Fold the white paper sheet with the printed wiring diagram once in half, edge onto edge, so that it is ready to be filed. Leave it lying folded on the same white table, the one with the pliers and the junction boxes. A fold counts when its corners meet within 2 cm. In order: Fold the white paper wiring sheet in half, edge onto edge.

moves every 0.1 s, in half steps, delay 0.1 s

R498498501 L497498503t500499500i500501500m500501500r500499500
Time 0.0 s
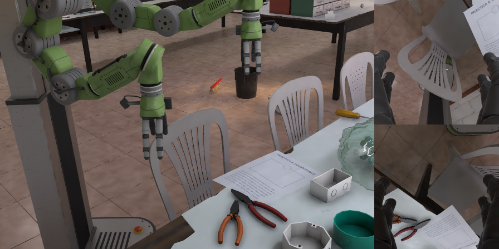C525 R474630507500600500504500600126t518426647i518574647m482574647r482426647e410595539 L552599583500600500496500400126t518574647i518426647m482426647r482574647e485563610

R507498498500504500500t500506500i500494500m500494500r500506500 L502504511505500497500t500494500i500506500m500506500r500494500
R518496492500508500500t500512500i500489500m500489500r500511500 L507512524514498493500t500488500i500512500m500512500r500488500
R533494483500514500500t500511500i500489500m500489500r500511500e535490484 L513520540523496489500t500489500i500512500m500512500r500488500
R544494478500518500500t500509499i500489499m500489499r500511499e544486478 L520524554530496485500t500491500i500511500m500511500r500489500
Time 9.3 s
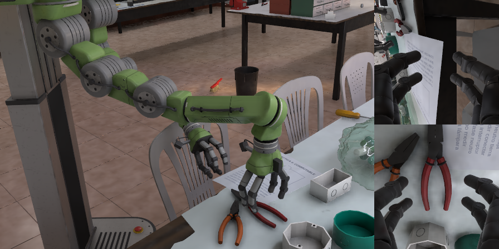C525 R546658471499600501582500558078t518453647i518547647m482547647r482453647e477594505 L519667527545551427473586543044t518530647i518470647m482470647r482530647e434610621

R500528502 L517508473
R497520503 L513500479
R495516503 L510498484
hold
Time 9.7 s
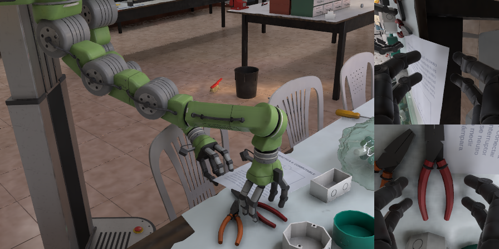C525 R546664471499600500582500558078t518453647i518547647m482547647r482453647e477595505 L523670522546549426474587541044t518530647i518470647m482470647r482530647e439613617

hold
R498498501 L498498501
hold
hold
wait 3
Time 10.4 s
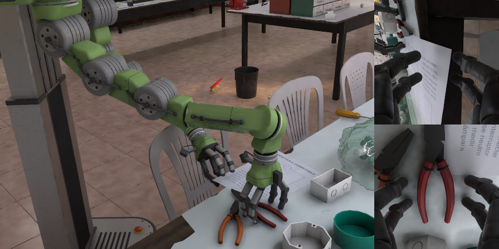C525 R546665471500600500582500558078t518453647i518547647m482547647r482453647e477595505 L523670521546549426474587542044t518530647i518470647m482470647r482530647e440612616

L500500502
hold
L500498502
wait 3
R498500501
R498504501
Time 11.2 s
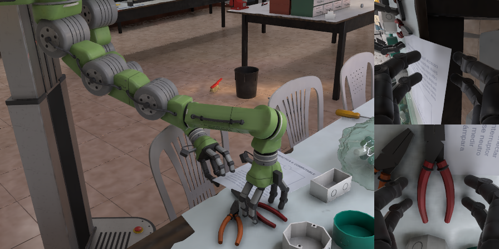C525 R546665471500600500582500558078t518453647i518547647m482547647r482453647e477595505 L523670521546549426474587542044t518530647i518470647m482470647r482530647e440612616

R497504503
R495506503
hold
hold
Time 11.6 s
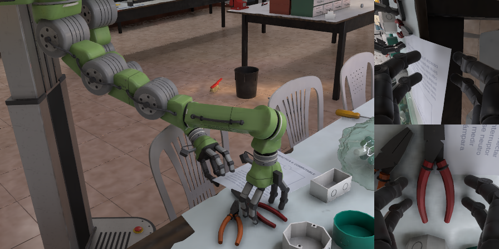C525 R546665471500600500582500558078t518453647i518547647m482547647r482453647e477595505 L523670521546549426474587542044t518530647i518470647m482470647r482530647e440612616

hold
Rt500505500i500495500m500495500r500505500 L500498502t500495500i500505500m500505500r500494500
hold
R493504502t500505500 L500496502t500495500i500505500m500505500
Rt500505500i500495500m500495500r500505500 Lt500495500i500505500m500505500r500494500
Rt500505500i500495500m500495500r500505500 L498496501t500495500i500505500m500505500r500494500
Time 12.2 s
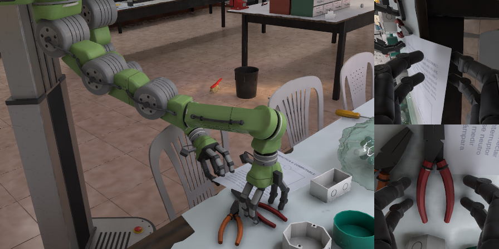C525 R546665470500600500582500558071t518457647i518545647m482544647r482455646e477595505 L523670521546549426474587542035t518525647i518474647m482474647r482525647e440612616

Rt500505500i500495500m500495500r500505500 L498496501t500495500i500505500m500505500r500494500
Rt500505500i500495500m500495500r500505500 L498494501t500495500i500505500m500505500r500494500
Rt500505500i500495500m500495500r500505500 Lt500495500i500505500m500505500r500494500
Rt500505500i500495500m500495500r500505500 Lt500495500i500505500m500505500r500494500
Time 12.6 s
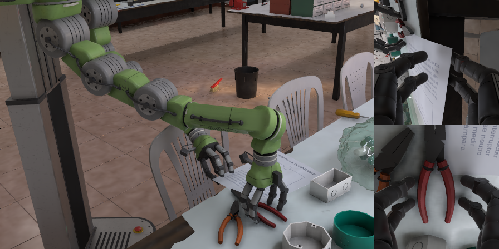C525 R546665470500600500582500558062t518463647i518541647m482541646r482458646e477596505 L523669521546549426474587542023t518519647i518480647m482480647r482518647e440612616

Rt500505500i500495500m500495500r500505500 L500496500t500495500i500505500m500505500r500494500
Rt500505500i500495500m500495500r500505500 Lt500495500i500505500m500505500r500494500
Rt500505500i500495500m500495500r500505500 Lt500495500i500505500m500505500r500494500
Rt500501500i500495500m500495500r500505500 L498496501t500495500i500505500m500505500r500494500
